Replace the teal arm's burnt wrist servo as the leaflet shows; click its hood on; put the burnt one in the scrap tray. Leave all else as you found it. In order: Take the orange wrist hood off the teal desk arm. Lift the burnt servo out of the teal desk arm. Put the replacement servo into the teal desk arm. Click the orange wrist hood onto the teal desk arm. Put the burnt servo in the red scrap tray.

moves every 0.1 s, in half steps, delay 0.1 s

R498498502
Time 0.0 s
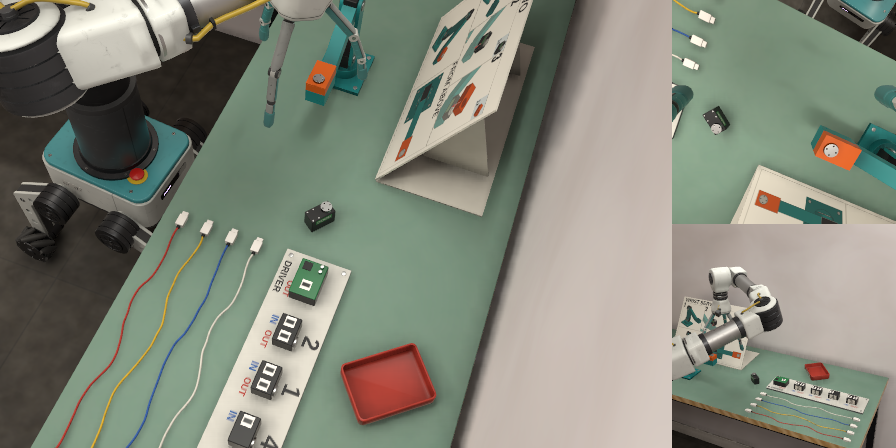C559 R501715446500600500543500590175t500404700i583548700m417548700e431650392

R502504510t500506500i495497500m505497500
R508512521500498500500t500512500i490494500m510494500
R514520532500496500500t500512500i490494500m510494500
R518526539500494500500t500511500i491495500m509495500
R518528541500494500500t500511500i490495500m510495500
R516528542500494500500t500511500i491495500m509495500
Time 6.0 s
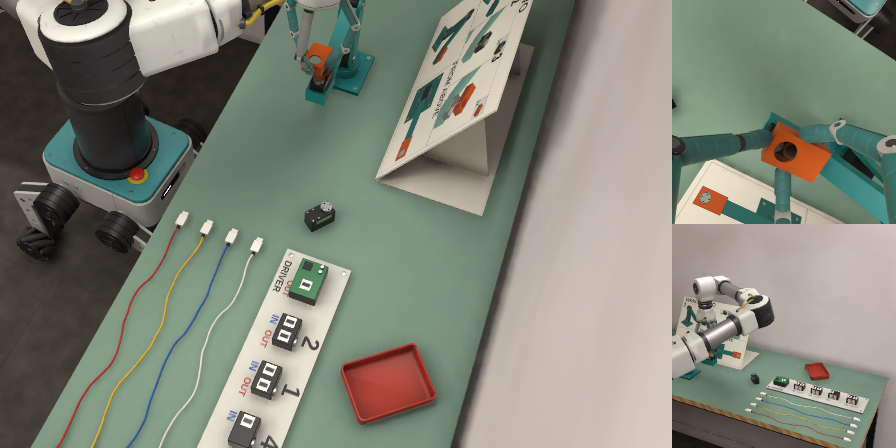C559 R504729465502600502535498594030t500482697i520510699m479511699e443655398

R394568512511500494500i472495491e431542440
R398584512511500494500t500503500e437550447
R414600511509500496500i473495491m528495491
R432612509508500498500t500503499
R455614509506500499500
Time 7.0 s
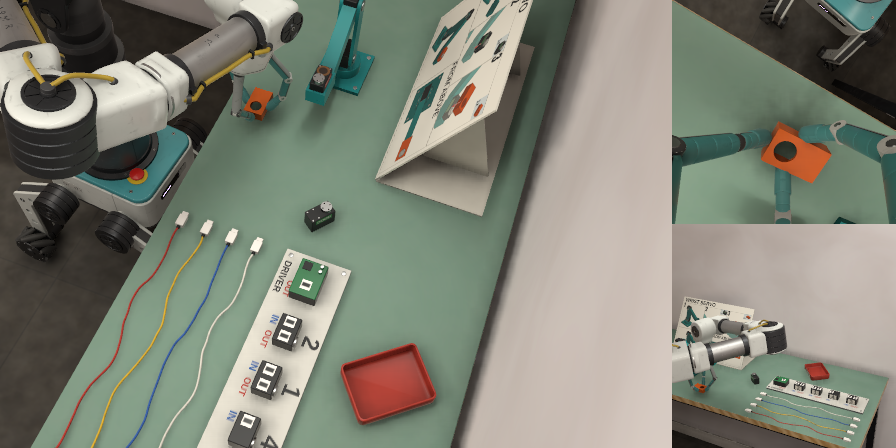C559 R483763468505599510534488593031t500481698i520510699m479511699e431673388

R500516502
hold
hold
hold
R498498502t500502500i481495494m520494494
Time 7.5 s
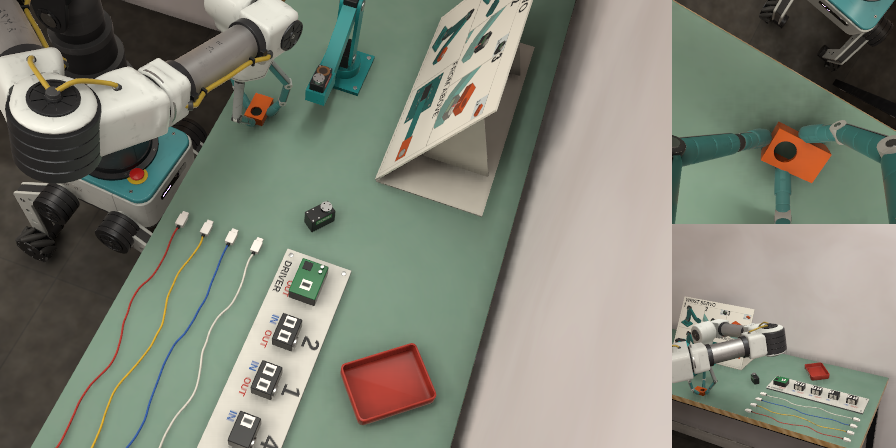C559 R483765468506599510534488593030t500481698i520510699m479511699e432674388

R498496502t500501500i493499498m507499498
R498492502t500499500i501500500m500501500
R498488502t500499500i501501500m499501500e493490497
R498482502t500498500i501501500m499501500
R498474502t500497500i501502500m499501500
R501456504t500493500i504503500m496503500
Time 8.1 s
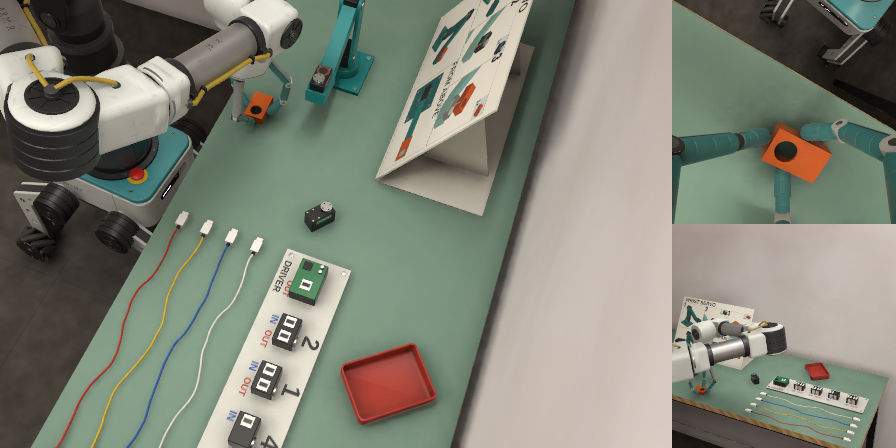C559 R483763468506599510534488593036t500478698i523512699m476512699e431673388

R501434504t500489501i508505500m493505500
R503406504t500490501
R509384502i504503500
R520372500498500500500t500497500e496438509
R536372497494500503500
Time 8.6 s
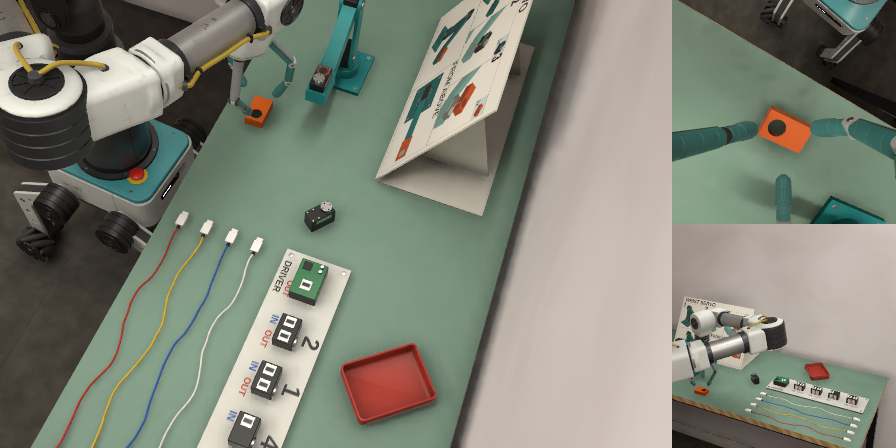C559 R484746467506599510535489593056t500466699i530517699m469517699e430664388

R560384496493500505500
R584402494491500506500
R606426492487500507500
R614452490487500507500
R598486491489498504500
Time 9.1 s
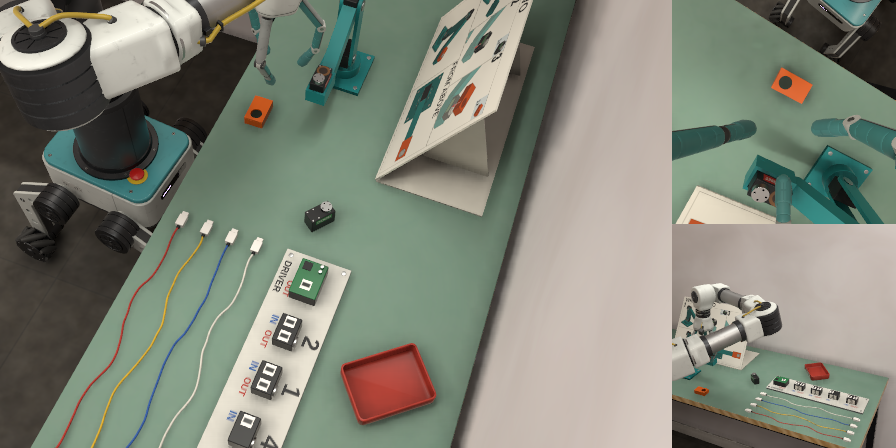C559 R498728465502600505535495594057t500465699i530517699m469517699e440655396

R572514492491500504500
R540520496
hold
hold
R500500502
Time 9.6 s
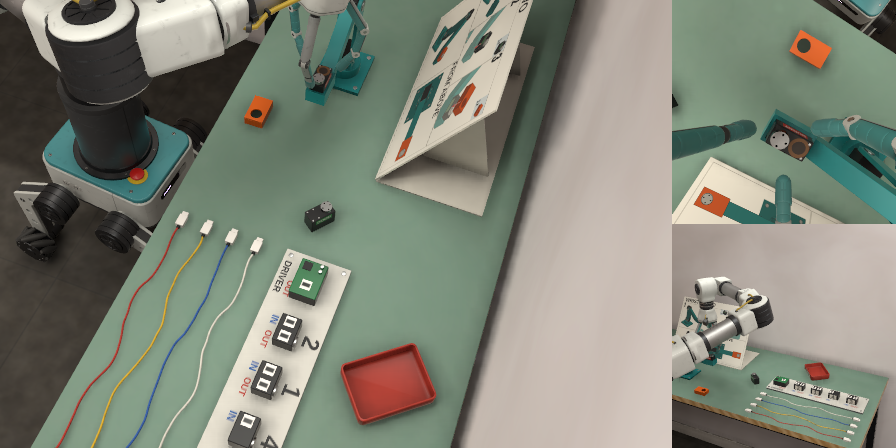C559 R510730463499600500535500594057t500465699i530517699m469517699e446655401

hold
hold
R498506502t500502500i498499500m503499500
R498516502t500504500i496498500m504498500
R498526502m504498500
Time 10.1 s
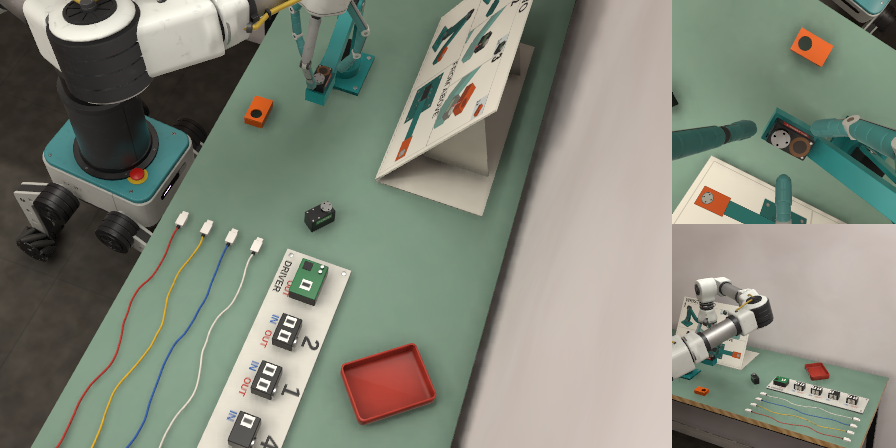C559 R510731463500600500535500594053t500467699i529516699m472516699e446656401

R500532502t500504500i496498500m504498500
R500530502t500504500i496498500m504498500
R498526502t500504500m504498500
Rt500504500i497498500m504498500
Rt500504500i497498500m504498500
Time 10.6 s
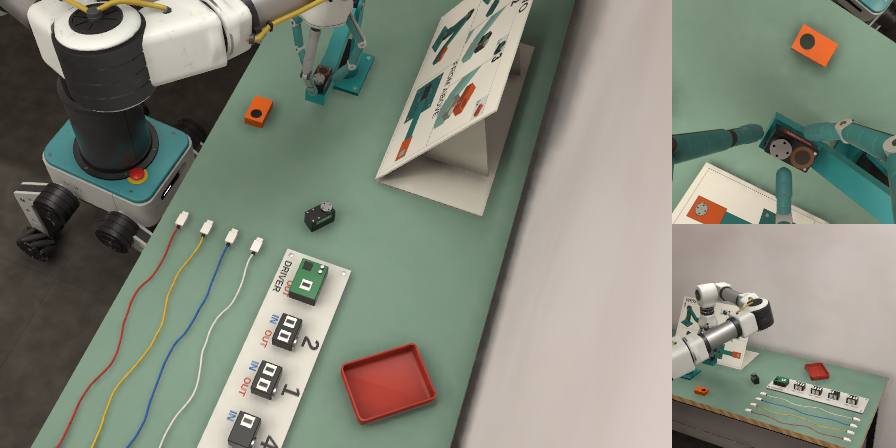C559 R510737463500600500535500594040t500474699i523513699m478513699e447658401

Rt500504500i497498500m504498500
Rt500504500i497498500m504498500
Rt500504500i497498500m504498500
Rt500503501i497498501m504498500
Rt500503501i497498501m499500500
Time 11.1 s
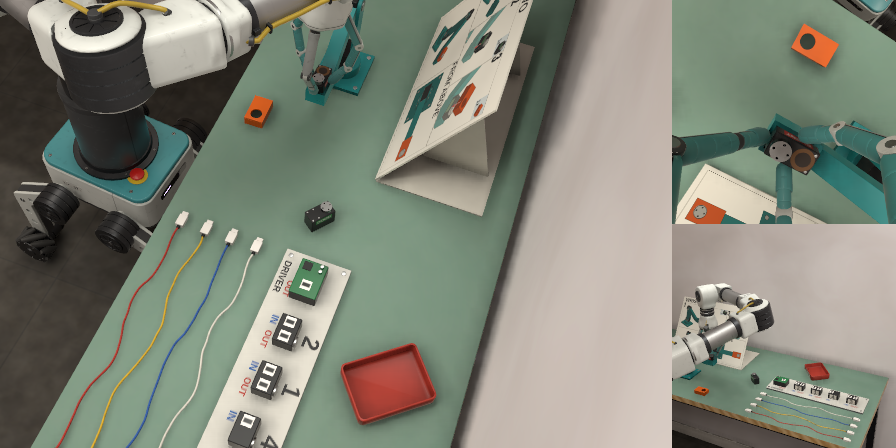C559 R510737463500600500535500594028t500480699i518510699m482510700e447659401

Rt500504500i496498500m499500500
R499494504t500501500i499500500
R501488504t500506498i492496497m509495497
R501482504t500512496i485492495m516491495
R501476504t500516494i480488492m521489492
R498470502t500510497i486492495m514493496
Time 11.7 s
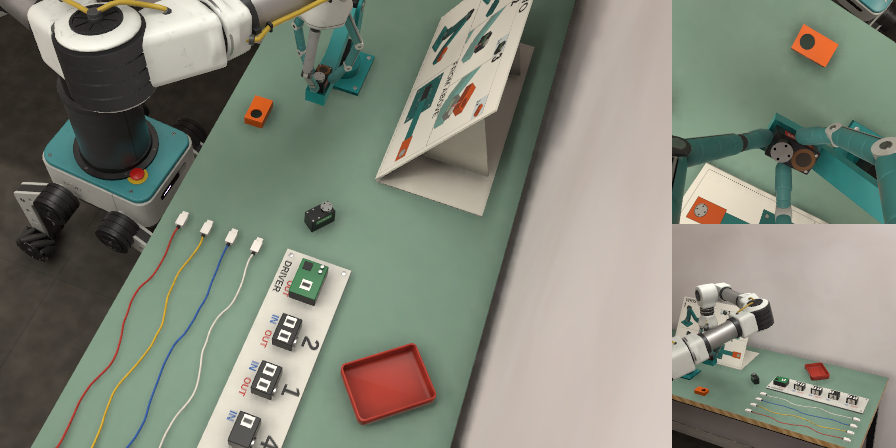C559 R510735463500600500535500594023t500483699i516509699m483509699e447658401

R498466502
R498462502e492480500
R498464502i485492494m515492494
R498472502500498500500t500511497i483491494m517490494
Rt500512496i481490493m519489493
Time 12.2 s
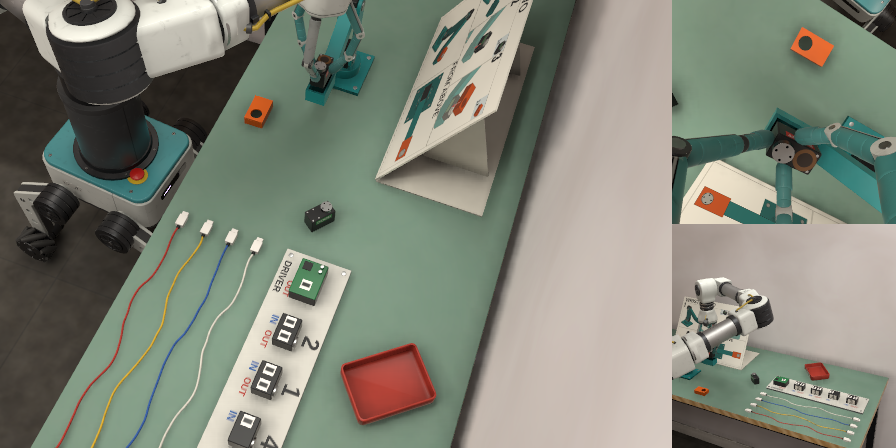C559 R510729463500600500535500594023t500484699i516508699m483509699e446654401

Rt500511497i483491494m517491494
Rt500508497i486493495m514493495
Rt500508498
hold
R498498498500498500500
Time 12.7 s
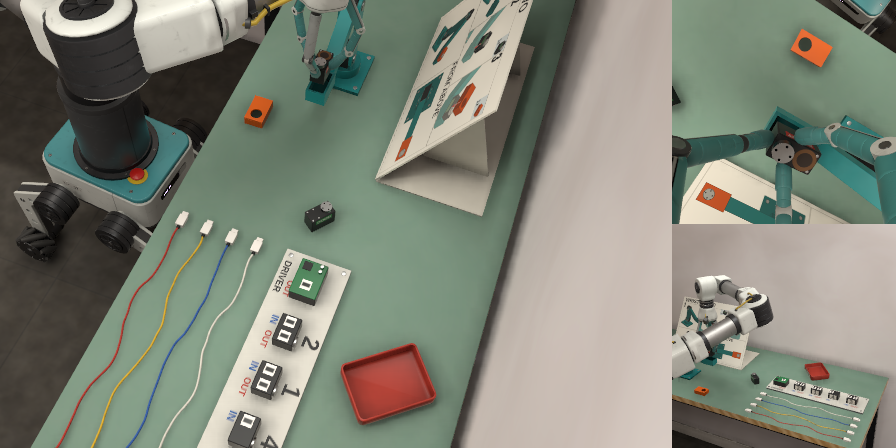C559 R510728463500600500534500594023t500483699i516508699m483509699e446654401

R495496476500486500500
R492496451502470500500
R488494419504450501500
R489494400506436501500
R490494398508426500500
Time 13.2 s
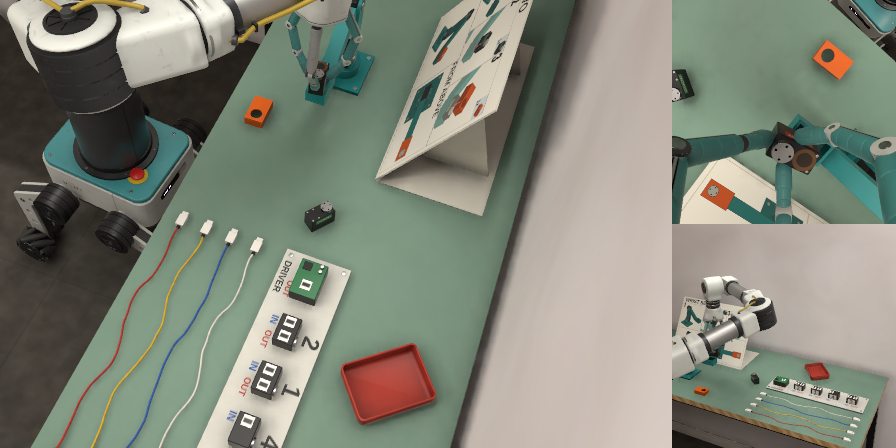C559 R508727453499600502512498599023t500483699i516508699m483509699e439656395

R494500407508424498500t500510497i484492494m516492494
R500526427506428499500t500512496i482491493m518491493
R504558446506436499500t500513496i480490492m520490493
R506596466504452499500
R504618481502468500500
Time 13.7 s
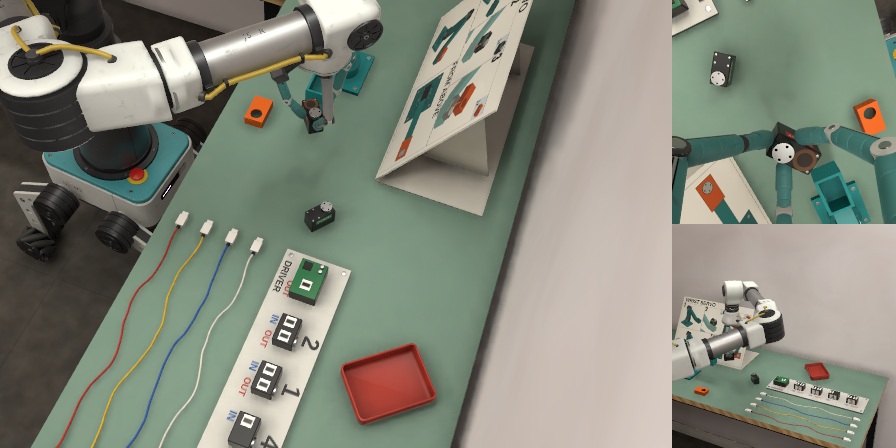C559 R508735438498600507467493594022t500484699i516508699m484509699e433664389

R500628492500482498500t500508498i485494495m514493495e500560492
R500622498e499550494
R498600500500496498500
R498572502t500510497i483493494m516492494
R498548502t500508498i485494495m514493495
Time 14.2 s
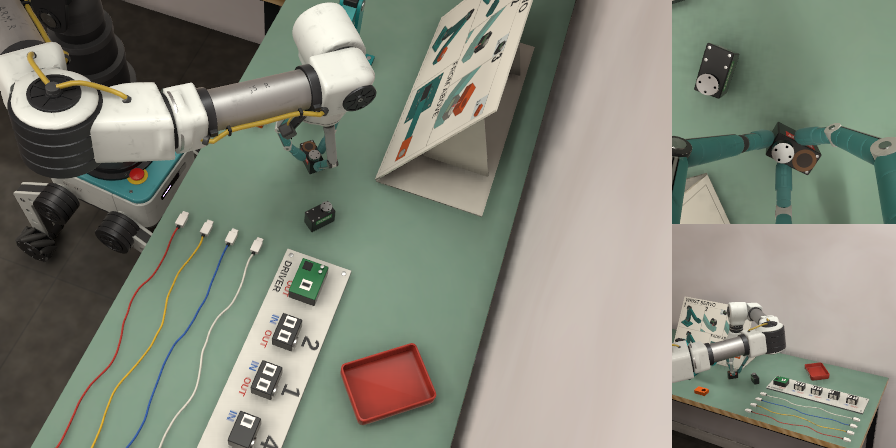C559 R509757437498600507459493591023t500484699i516508699m483509699e433674388

R498532502
hold
R498508502
hold
hold
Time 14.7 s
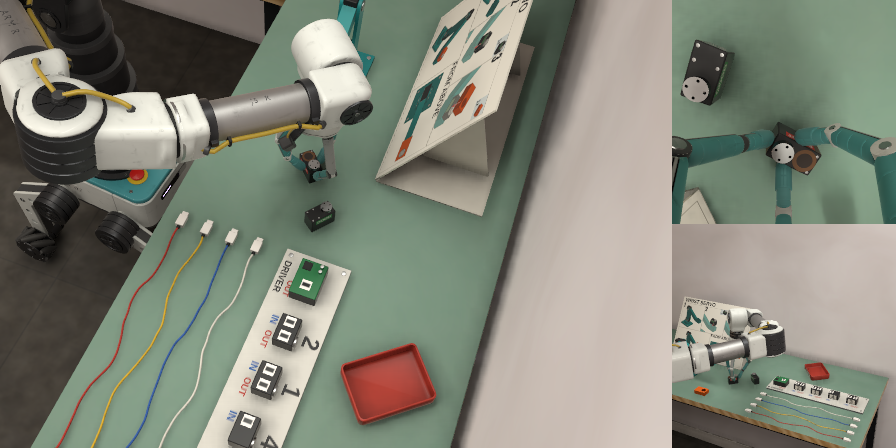C559 R509761437498600507459493591023t500484699i516509699m483509699e433676388

Rt500506498i489495496m511495496
R500496502t500502499i496498499m504498499
R500494502t500499500i501500500m499500500
R498488502t500499500i501501500m499500500
R498482502t500498500i501501500m499501500
R498474502500498500500t500497500i502501500m498501500
R500464498500490500500t500494500i504503500m496503500
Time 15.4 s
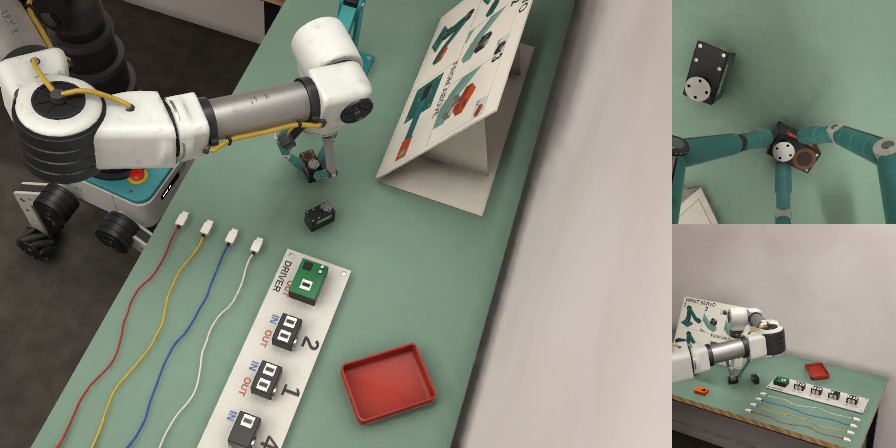C559 R508760437498600507459493591029t500481699i518510700m480511700e433675388

R501460494500476498500t500489501i509505500m491505500
R503466485499458496500t500486501i511507500m490506500
R504476477499442496500t500490500i508505500
R504486471499432496500m497502500
R506494468499426494500
